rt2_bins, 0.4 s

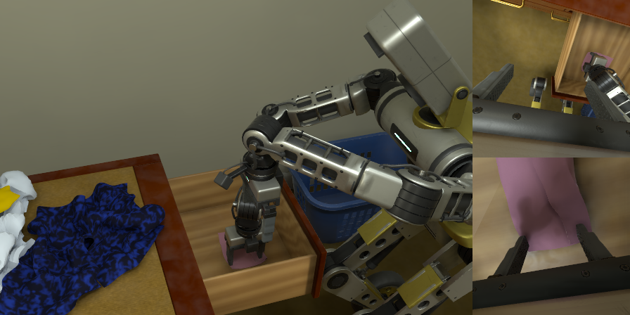R 460 -98 569, -1 -10 -99, -100 -1 1, 75. L 518 116 939, 0 0 -100, 0 -100 0, 110. Camera 853 943 1802, -25 -74 -62, -95 31 3

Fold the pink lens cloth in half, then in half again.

0 142 99 150 133 126 128 192 128 128 128 128 128 128 0
